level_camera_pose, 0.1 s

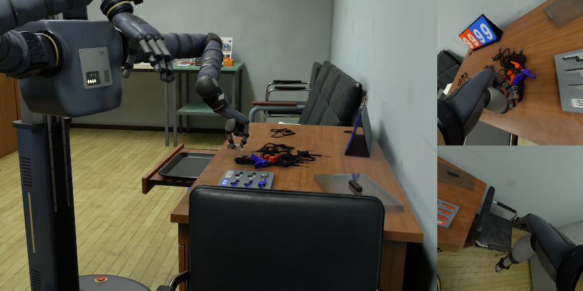R -155 117 1109, 0 100 0, 89 0 -46, 96, tips 15 -12 123, 21 106 124, 4 106 125, -13 107 122, -28 104 102. L 66 403 1634, 0 100 0, -94 0 -34, 6, tips 15 -32 125, 16 -61 126, 6 -44 68, -10 -40 60, -21 -39 54. Base. Camera 1234, 0 24 97, 100 -1 0
R461529527500600500589500454096t500500500i500500500m500500500r500500500l500500500 L516601658500600500406500466006t500500500i500500500m500500500r500500500l500500500 B500500500

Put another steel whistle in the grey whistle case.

L516599659499600501406500466000t501490497i501509497m500500497r500499499l501500500
